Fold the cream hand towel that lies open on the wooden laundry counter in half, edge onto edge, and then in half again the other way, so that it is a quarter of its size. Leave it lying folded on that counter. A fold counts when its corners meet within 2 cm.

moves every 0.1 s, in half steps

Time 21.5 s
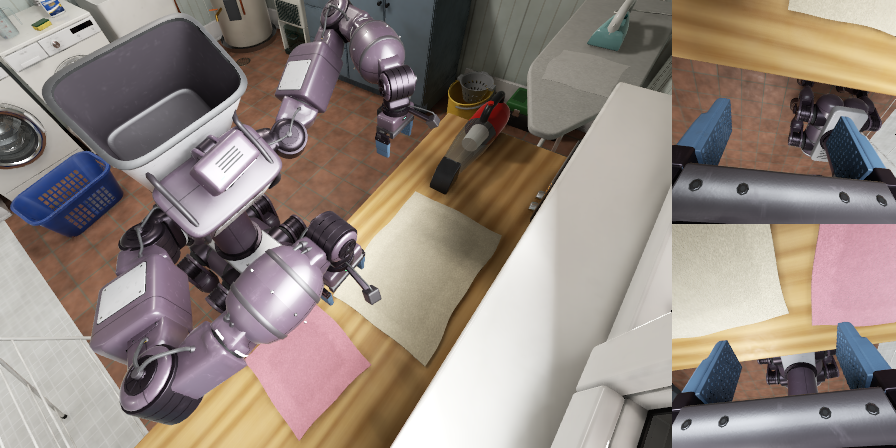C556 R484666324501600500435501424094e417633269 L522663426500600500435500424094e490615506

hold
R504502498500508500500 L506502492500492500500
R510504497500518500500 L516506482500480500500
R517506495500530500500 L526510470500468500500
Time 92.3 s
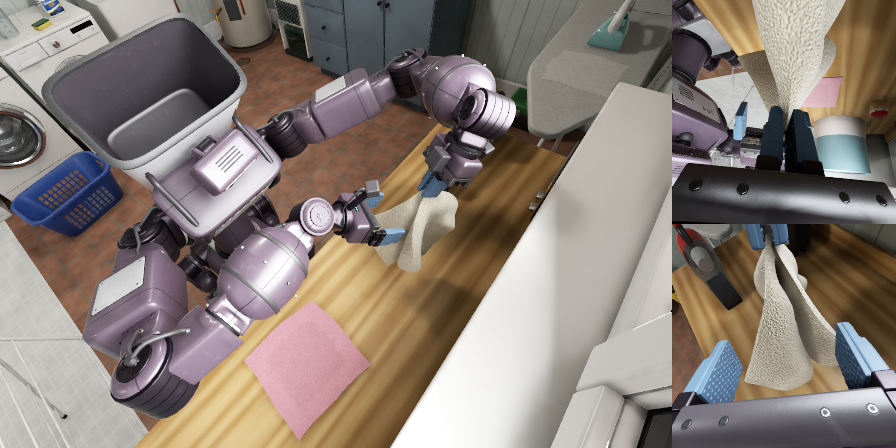C556 R512647351583547530534500406092e417627272 L530634357455588485534501406007e533624444

hold
hold
hold
hold
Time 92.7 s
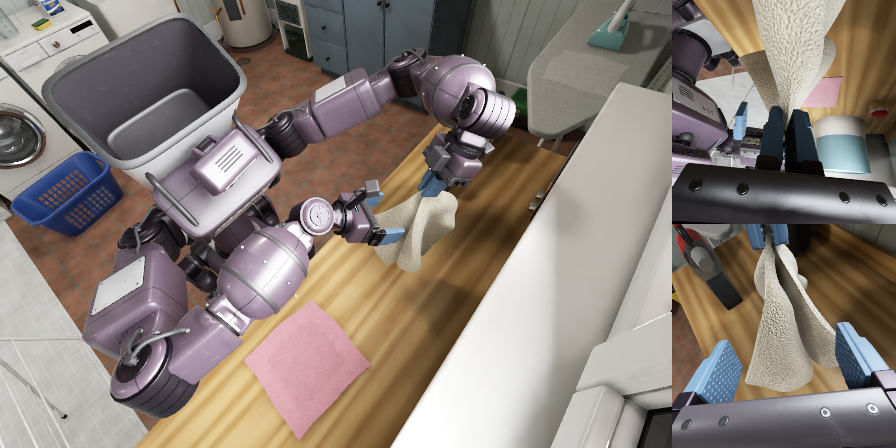C556 R512647351583547530534500406092e417627272 L530634357455588485534501406007e533624444

hold
hold
hold
hold
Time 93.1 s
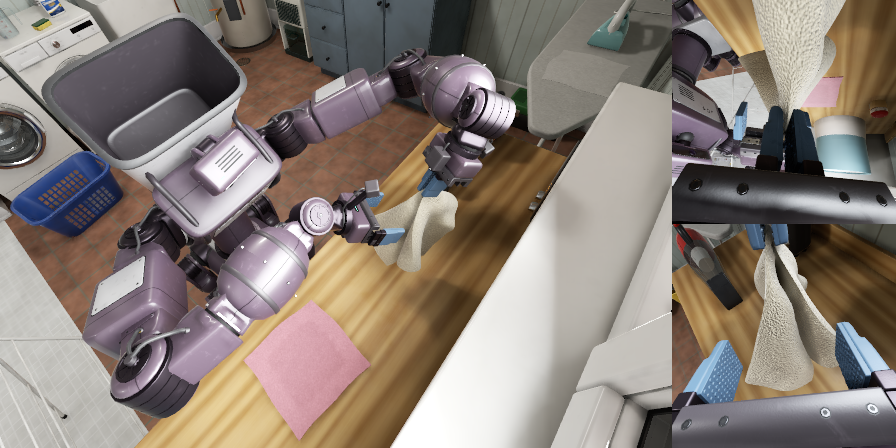C556 R512647351583547530534500406092e417627272 L530634357455588485534501406007e533624444

hold
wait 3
R513502503
R526504505
R540510511 L502500501
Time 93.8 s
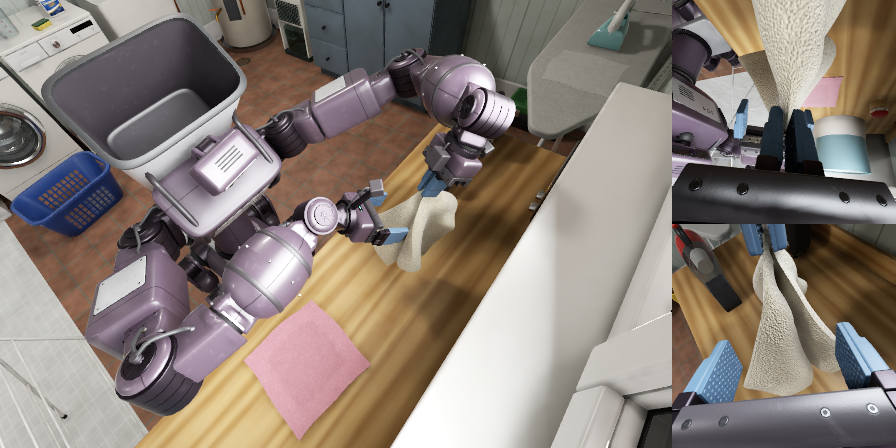C556 R513647352583547529534500406092e419627273 L530634357455588485534501406007e533624444

R549512513
R550514514
R544516515
R534514512
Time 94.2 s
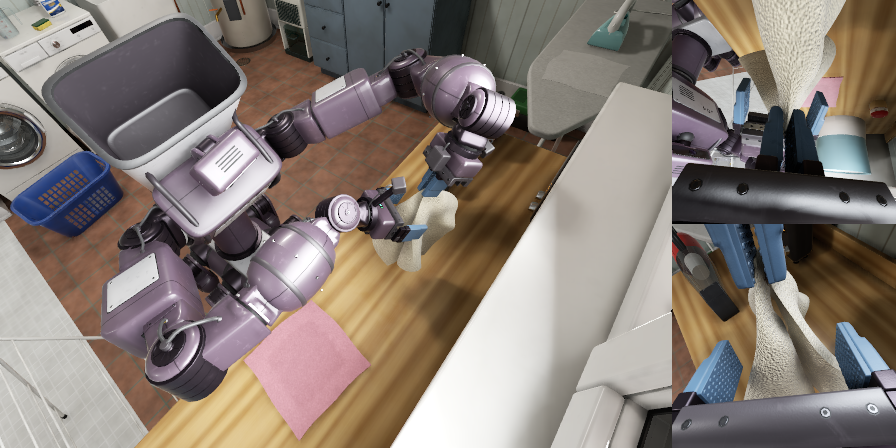C556 R525650355583548530534500406092e427630278 L530634357455588485534501406007e533624444

R522508507500500500478
R509504505
R502502501500500500460
R496504499500500500460
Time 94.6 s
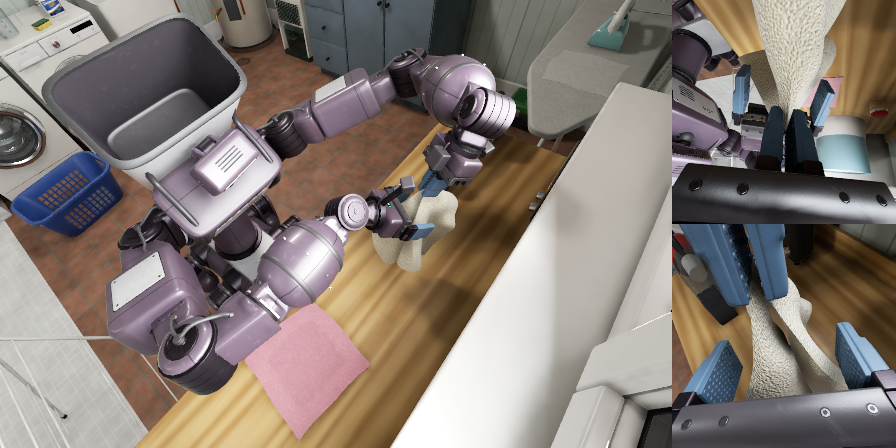C556 R528652356583548530534500406092e430631279 L530634358455588485534501406007e533624444

R493508499500500500460
R490512497
R487514494
R485514496500500500460
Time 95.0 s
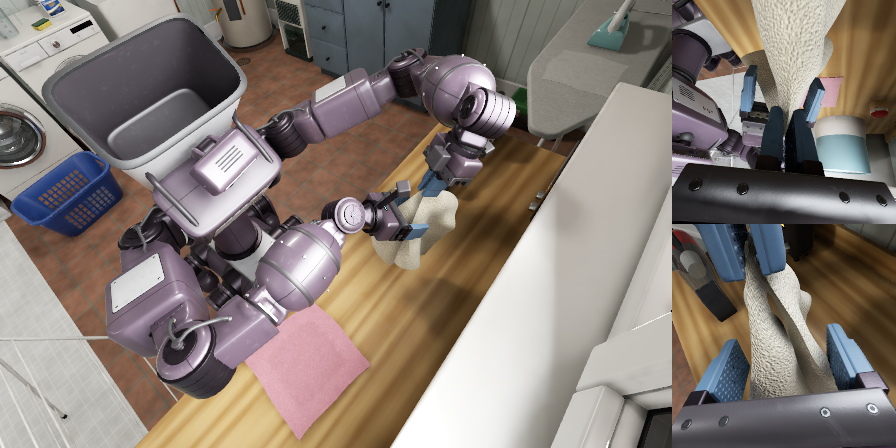C556 R526654356583548530534500406076e428632278 L530634357455588485534501406007e533624444

R488512499500500500490
R494506501500500500490
R500502500500500500490
hold
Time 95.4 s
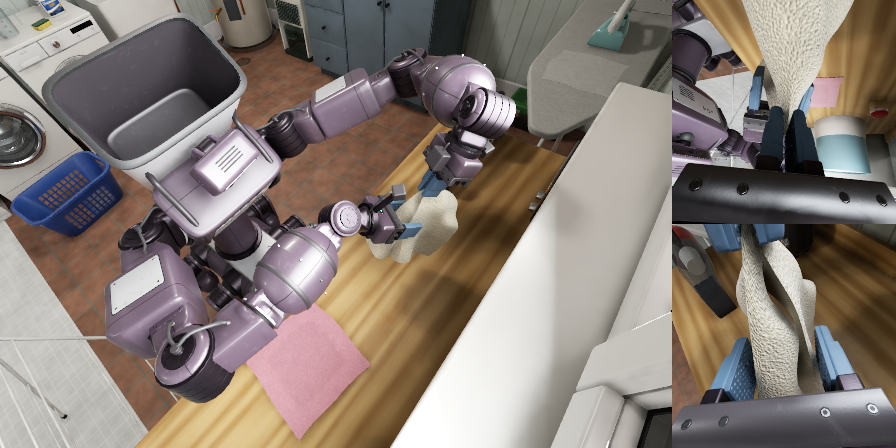C556 R524655355583548530534500406059e428634277 L530634357455588485534501406007e533624444

R500500500
hold
hold
hold
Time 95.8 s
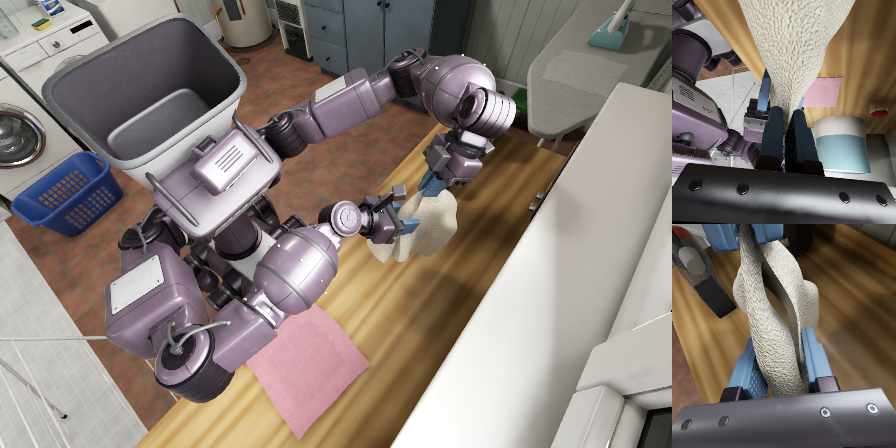C556 R524656355583548530534500406034e428634277 L530634357455588485534501406007e533624444

hold
hold
hold
hold
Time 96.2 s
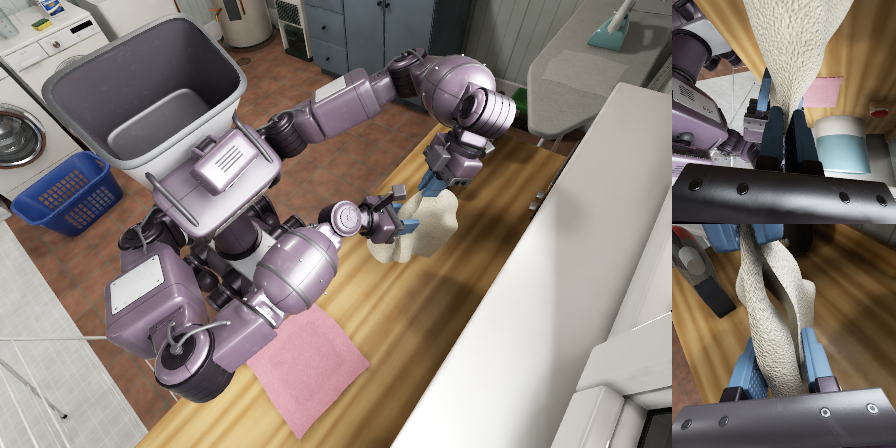C556 R524655355583548530534500406034e428634277 L530634357455588485534501406007e533624444

hold
hold
hold
hold
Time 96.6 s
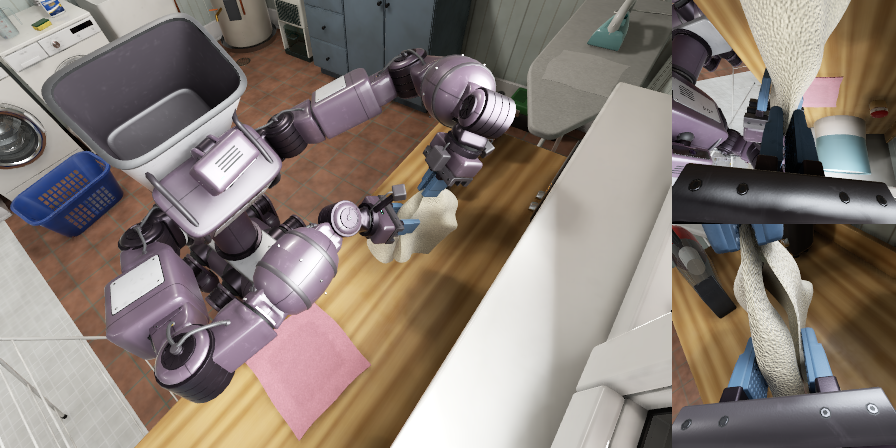C556 R524655355583548530534500406034e428634277 L530634357455588485534501406007e533624444

hold
hold
hold
hold
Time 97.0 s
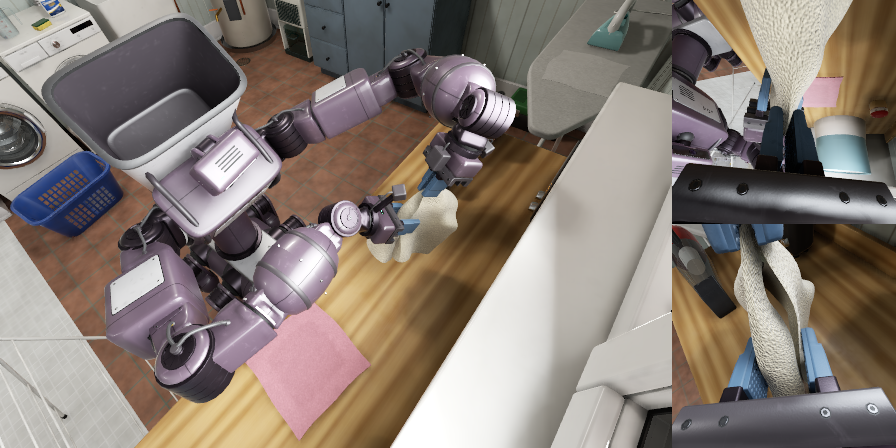C556 R524655355583548530534500406034e428634277 L530634357455588485534501406007e533624444

hold
hold
hold
hold
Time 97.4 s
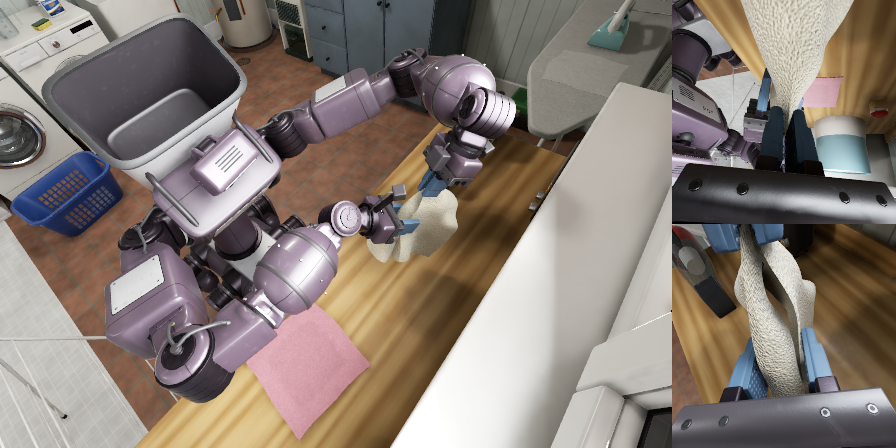C556 R524655355583548530534500406034e428634277 L530634357455588485534501406007e533624444

hold
hold
hold
hold
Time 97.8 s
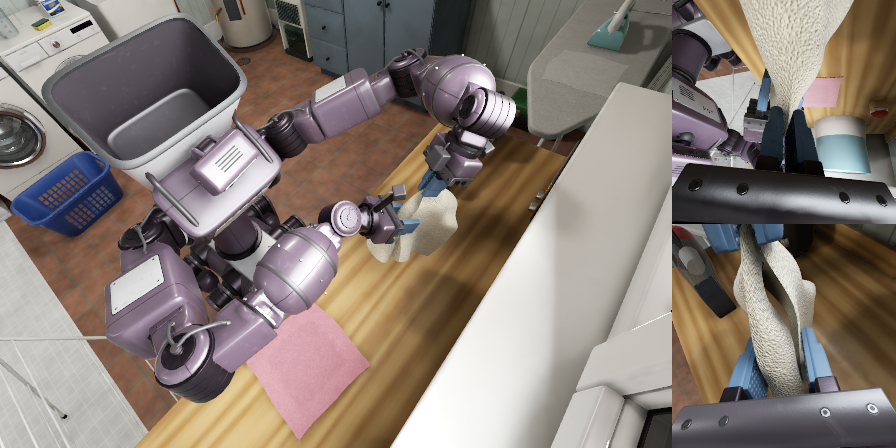C556 R524655355583548530534500406034e428634277 L530634357455588485534501406007e533624444

hold
hold
hold
hold
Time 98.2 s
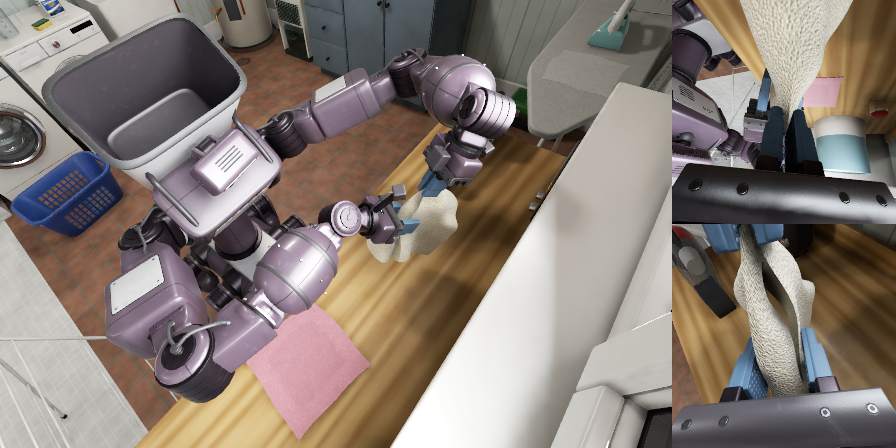C556 R524655355583548530534500406034e428634277 L530634357455588485534501406007e533624444

hold
hold
R506488502500500500506e501484506
R512474504
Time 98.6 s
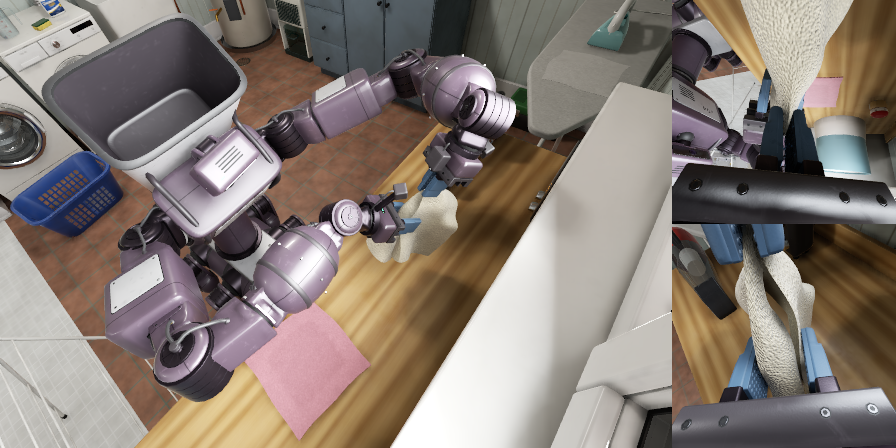C556 R525654355583548530534500406034e428632277 L530634357455588485534501406007e533624444

R515464507
R515462507
R516466505
R515470504500500500497
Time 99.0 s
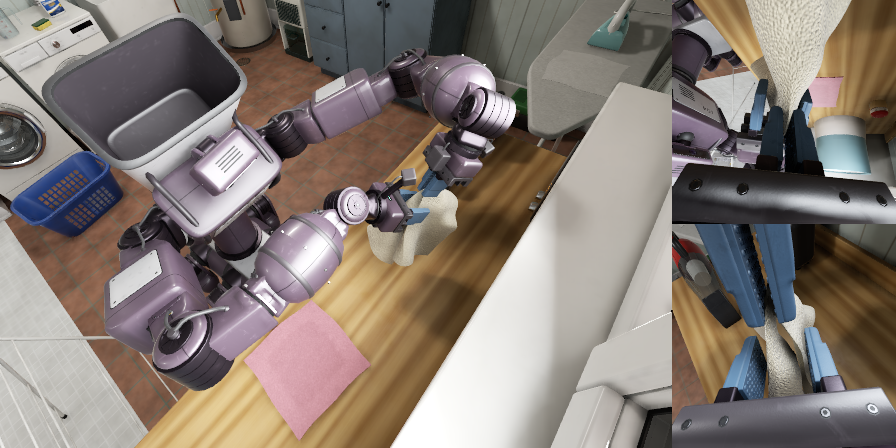C556 R528647357583548530534500406040e429628281 L530634357455588485534501406007e533624444

R510478503
R505488504
R503494502500500500496
hold
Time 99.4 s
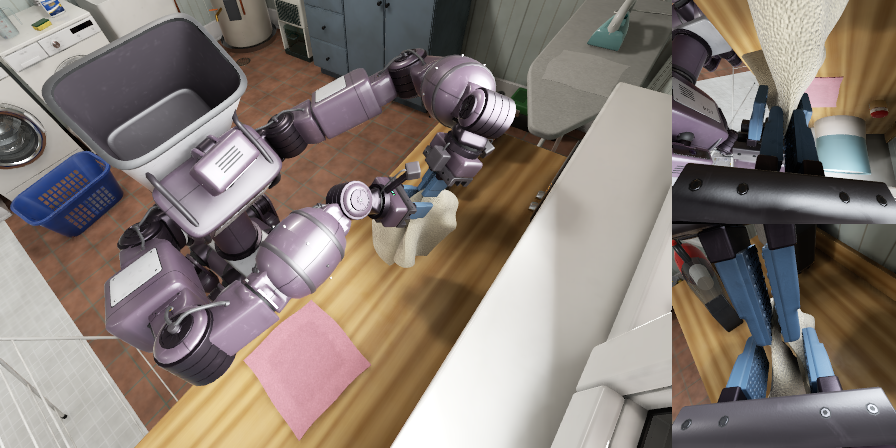C556 R530644357583548530534500406036e430626282 L530634357455588485534501406007e533624444

R500500500500500500497
hold
R500500500500500500497
hold
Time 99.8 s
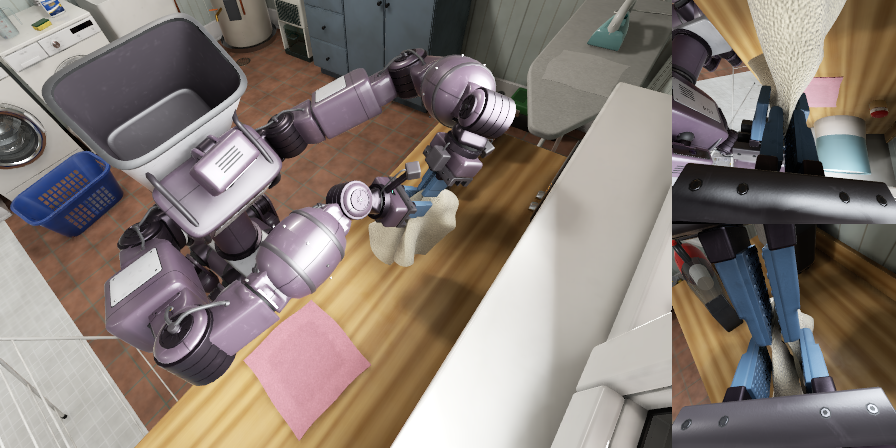C556 R530644357583548530534500406030e430626282 L530634357455588485534501406007e533624444

R500500500500500500497
hold
R500500500500500500497
hold
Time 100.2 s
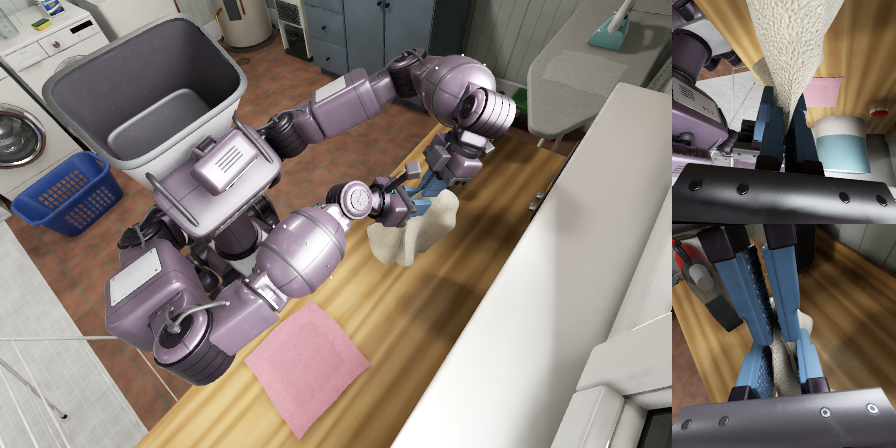C556 R530644357583548530534500406024e430626282 L530634357455588485534501406007e533624444

R500500500500500500497
hold
R500500500500500500497
hold
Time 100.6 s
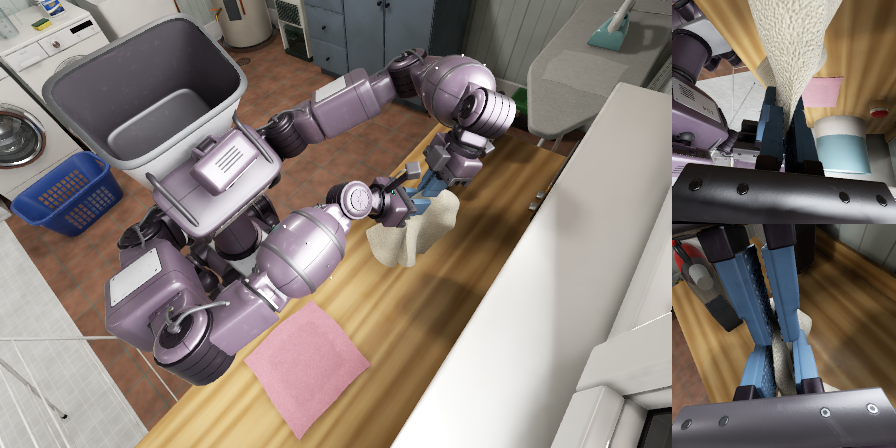C556 R530644357583548530534500406018e430626282 L530634357455588485534501406007e533624444

hold
hold
hold
hold
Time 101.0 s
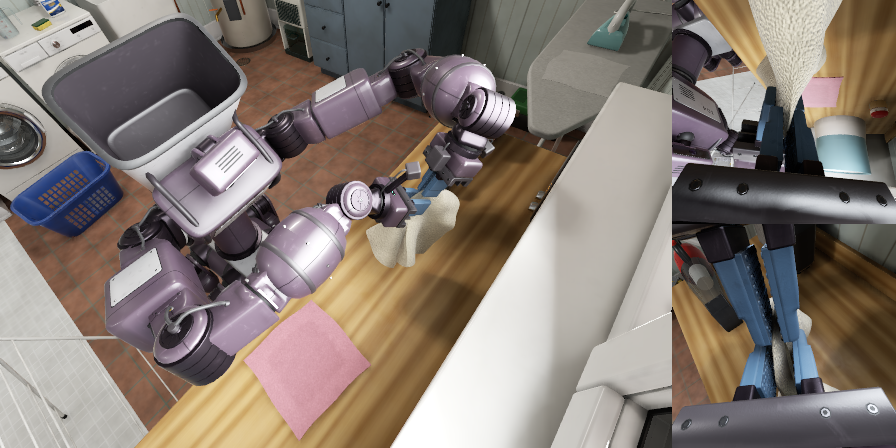C556 R530644357583548529534500406018e430626282 L530634357455588485534501406007e533624444

hold
hold
hold
hold
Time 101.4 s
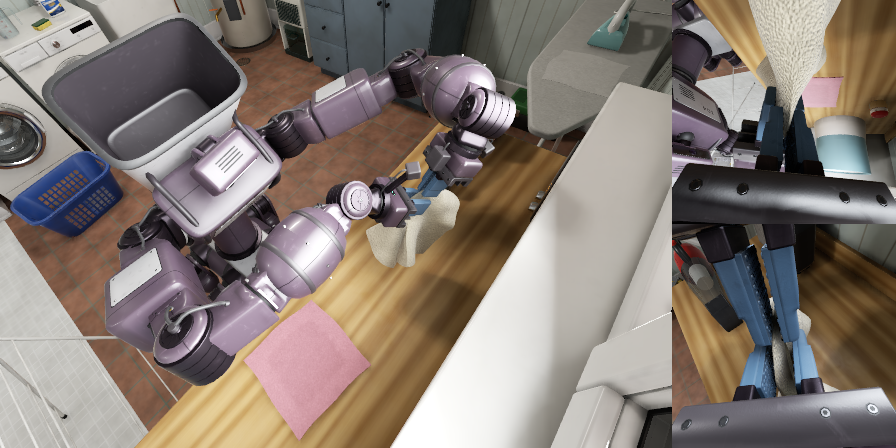C556 R530644357583548529534500406018e430626282 L530634357455588485534501406007e533624444

hold
hold
hold
hold
R494502498496500505500 L496500499496498505500
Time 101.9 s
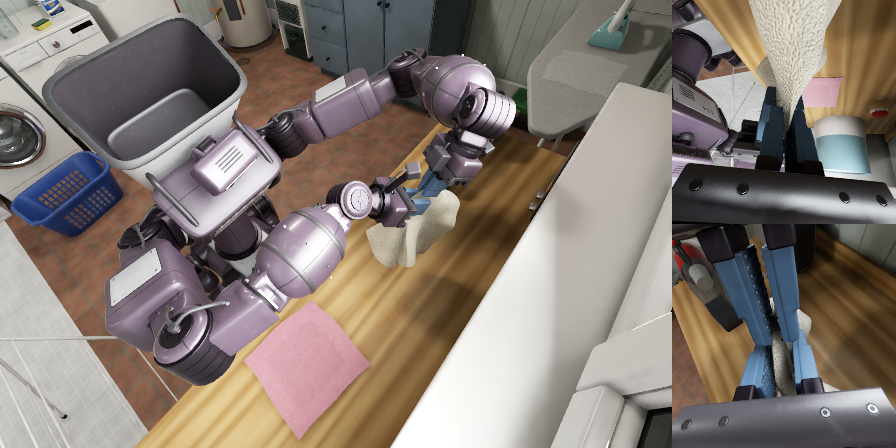C556 R530644357583548529534500406018e430626282 L530634357455588485534501406007e533624444

R490502497493500512500 L493502499493498512500
R484502498489498517500 L492504501489498517500
R482504496487498520500 L490506500485498522500
R479506494484500523500 L488506499484498523500
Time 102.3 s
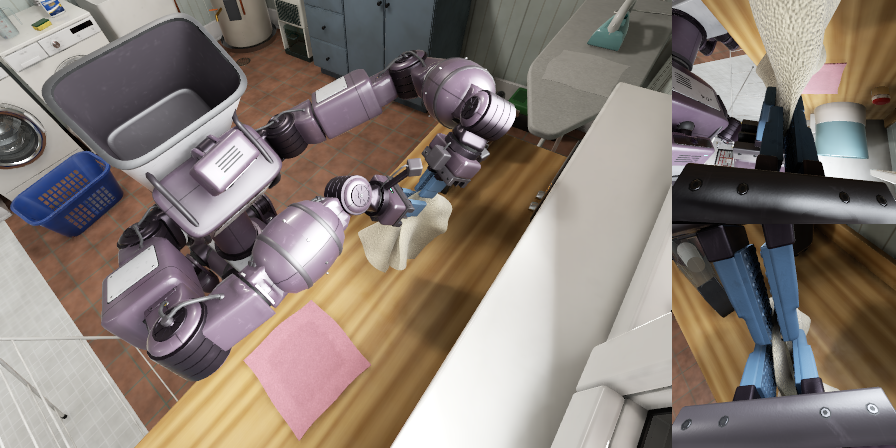C556 R527644356576559526534497406018e429622284 L528635357446581478535497406007e534627448

R479506494483500528500 L488506499483500525500
R477504494482500529500e503468522 L486506499481500528500
R475504493482500529500e501468521 L486506499481500531500
R475502493481502531500 L486506499481500531500
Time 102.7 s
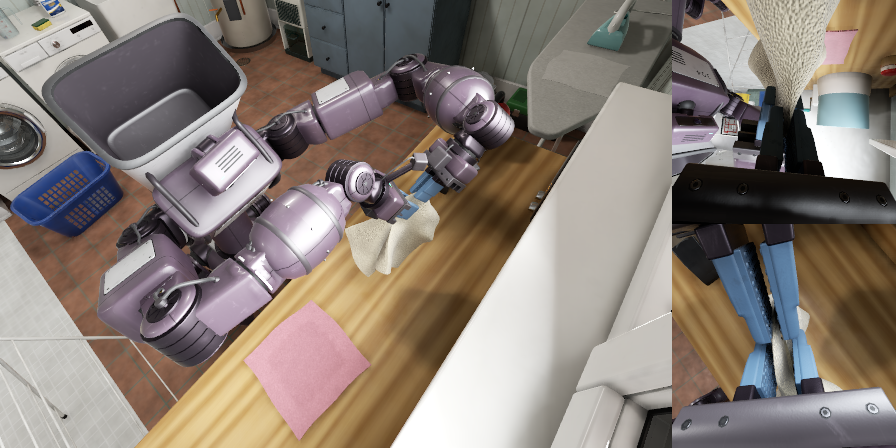C556 R522645355562576517536491407018e430615288 L525637357430564468536492407007e535632452

R475502493481502531500 L487508497481500528500
R478500495482502526500 L490506500483500525500
R480498497485502522497 L487502500485502522500e504530511
R482500496487500520496e512496517 L488504499487502520500e510554503
